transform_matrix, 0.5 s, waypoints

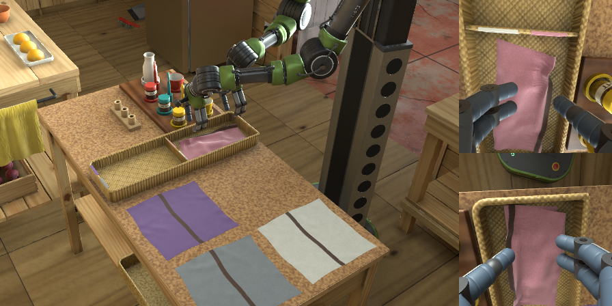R 420 -19 117, -3 12 -99, -31 94 12, 45, tips 0 -31 146, 12 31 147, -12 30 147. L 574 18 117, 3 -10 -100, 23 -97 10, 39, tips 0 28 145, 12 -28 146, -12 -28 146. Base. Camera 1007 1490 1183, -28 -74 -61, -94 34 3
right matrix: -0.952 -0.305 -0.034 0.420 -0.307 0.945 0.116 -0.019 -0.003 0.121 -0.993 0.117; gripper: 0.045; thumb: 0.000 -0.031 0.146; index: 0.012 0.031 0.147; middle: -0.012 0.030 0.147
left matrix: 0.973 0.230 0.025 0.574 0.231 -0.968 -0.095 0.018 0.003 0.099 -0.995 0.117; gripper: 0.039; thumb: 0.000 0.028 0.145; index: 0.012 -0.028 0.146; middle: -0.012 -0.028 0.146
base: 0.000 0.000 0.000

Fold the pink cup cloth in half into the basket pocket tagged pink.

right matrix: -0.962 -0.273 -0.016 0.419 -0.274 0.960 0.053 -0.035 0.001 0.055 -0.998 0.064; thumb: 0.000 -0.032 0.146; middle: -0.012 0.031 0.146
left matrix: 0.971 0.237 0.033 0.577 0.239 -0.967 -0.088 -0.006 0.011 0.093 -0.996 0.065; gripper: 0.023; thumb: 0.000 0.018 0.143; index: 0.012 -0.019 0.145; middle: -0.012 -0.018 0.146
